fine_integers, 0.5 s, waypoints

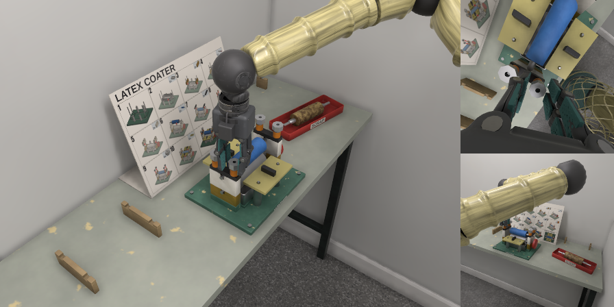R 693 -283 175, -1 -1 -100, -100 3 1, 36. Base. Camera 432 397 792, 29 -72 -63, -93 -37 0
69326,-28310,17462,21812,-22497,7,3641,0,0,0

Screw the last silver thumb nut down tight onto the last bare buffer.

69260,-28275,21695,22117,-22257,35,3644,-3,1,-6
